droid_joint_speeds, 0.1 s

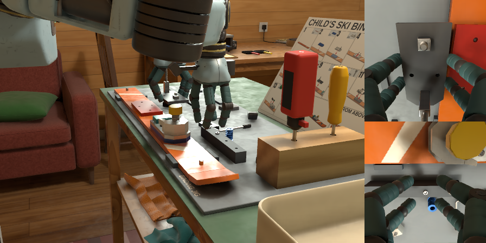R joints 73 54 -81 116 -102 91 152, 421 -211 890, 0 0 -100, 0 100 0, 29, tips 18 -22 131, 19 22 131, -19 22 131, -19 -22 131. L joints 86 36 -98 109 -97 80 -107, 425 73 878, 1 0 -100, -100 0 -1, 54, tips 19 34 130, 19 -36 131, -19 -35 131, -19 34 131. Torso joints 679. Base. Camera 89 -955 1140, 32 90 -30, 94 -34 0

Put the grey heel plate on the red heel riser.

[0.00, 0.00, 0.00, 0.00, 0.00, 0.00, 0.00, 0.74, 0.000, 0.000, 0.000, 0.000, 0.000, 0.000, 0.000, 0.000, 0.000, 0.000, 0.000, 0.000, 0.00, 0.01, 0.00, 0.09, -0.02, 0.01, 0.08, 0.65, 0.000, 0.000, 0.000, 0.000, 0.000, 0.000, 0.000, 0.000, 0.000, 0.000, 0.000, 0.000, 0.000, 0.000, 0.000, 0.00]
